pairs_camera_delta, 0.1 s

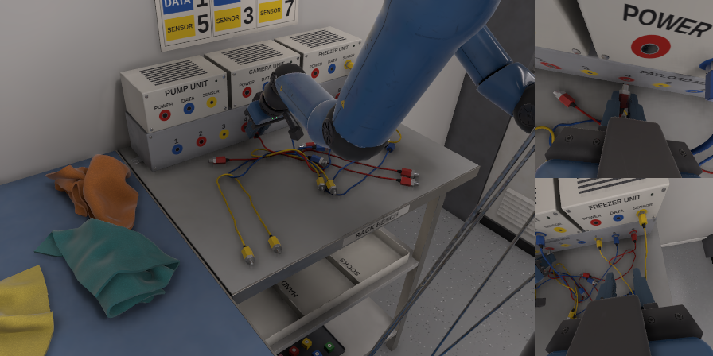R 267 -286 1103, -32 43 85, 82 -33 47, 32. L -32 -121 1140, -35 37 86, 82 -32 47, 18. Base. Camera 629, 2 -81 -59

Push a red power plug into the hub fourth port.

R: position x=+0 y=+0 z=+0 | L: position x=-3 y=-4 z=+4 grip=-18
